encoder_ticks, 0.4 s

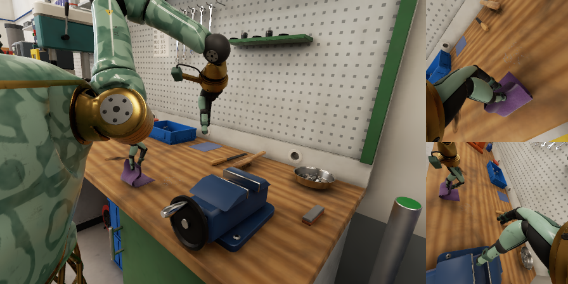R joints 154 -19 -78 132 -108 71 72, 277 -323 1132, 0 0 -100, 100 0 0, 81, tips 13 -10 103, 18 89 104, 3 90 105. L joints 100 -13 54 58 108 42 -151, 446 -94 939, -15 13 -98, -76 62 20, 1, tips 12 -30 106, 18 -43 106, 3 -44 105. Torso joints 746. Camera -299 -312 1254, 96 -6 -27, -4 -100 6
3805,1837,1160,3555,819,2858,2866,81,13,-10,103,18,89,104,3,90,105,3189,1903,2668,2704,3276,2524,325,1,12,-30,106,18,-43,106,3,-44,105,746

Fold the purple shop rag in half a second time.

3806,1834,1159,3557,817,2859,2866,81,13,-10,103,18,89,104,3,90,105,3066,1812,2698,2440,3302,2565,182,0,13,-37,104,18,-40,104,3,-41,105,746
